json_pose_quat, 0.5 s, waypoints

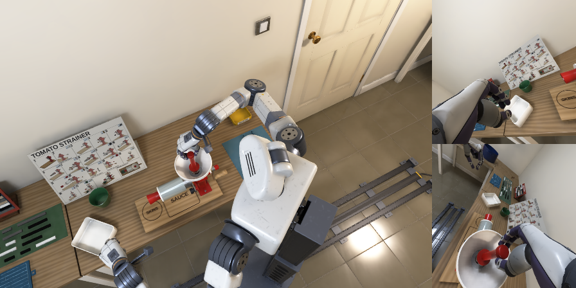R 435 -59 1183, -2 -4 -100, 73 68 -4, 24, tips 15 27 124, 24 65 126, 6 65 125, -10 43 56, -22 42 51. L 479 399 1121, 37 -8 -93, -91 19 -37, 8, tips 15 -35 125, 24 -58 125, 7 -58 125, -10 -40 66, -22 -39 60. Base. Camera -38 341 2270, 32 -40 -86, -85 -53 -7
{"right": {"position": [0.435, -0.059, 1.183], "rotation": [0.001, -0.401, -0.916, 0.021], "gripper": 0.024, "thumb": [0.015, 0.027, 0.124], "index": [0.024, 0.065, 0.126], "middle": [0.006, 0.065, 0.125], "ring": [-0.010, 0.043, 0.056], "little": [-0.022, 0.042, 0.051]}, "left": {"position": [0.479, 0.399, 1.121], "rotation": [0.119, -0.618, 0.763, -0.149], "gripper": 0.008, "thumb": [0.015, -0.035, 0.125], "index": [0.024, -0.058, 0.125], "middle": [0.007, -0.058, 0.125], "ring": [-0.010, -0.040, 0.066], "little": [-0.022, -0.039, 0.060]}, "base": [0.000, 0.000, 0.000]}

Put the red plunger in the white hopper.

{"right": {"position": [0.436, -0.059, 1.176], "rotation": [-0.005, -0.401, -0.916, 0.023], "gripper": 0.009, "thumb": [0.017, 0.048, 0.118], "index": [0.022, 0.052, 0.122], "middle": [0.006, 0.056, 0.121], "ring": [-0.011, 0.042, 0.056], "little": [-0.021, 0.042, 0.052]}, "left": {"gripper": 0.009, "index": [0.024, -0.059, 0.126], "middle": [0.007, -0.059, 0.126], "ring": [-0.010, -0.040, 0.067], "little": [-0.021, -0.039, 0.060]}, "base": [0.000, 0.000, 0.001]}
